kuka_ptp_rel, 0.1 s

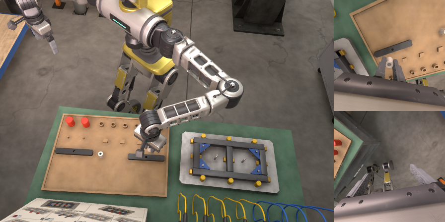R joints 83 54 -57 123 -78 115 -109, 343 -213 226, 0 0 -100, 0 -100 0, 110. L joints 94 86 -96 115 -90 88 35, 354 395 105, 1 0 -100, 11 -99 0, 19. Torso joints 408. Base. Camera 639 666 1032, -42 -31 -85, -66 75 6

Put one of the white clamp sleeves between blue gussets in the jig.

L: PTP_REL {A1 -0.25, A2 4.06, A3 0.56, A4 0.30, A5 -0.12, A6 0.38, A7 -3.74}
L: GRIP(0.0)
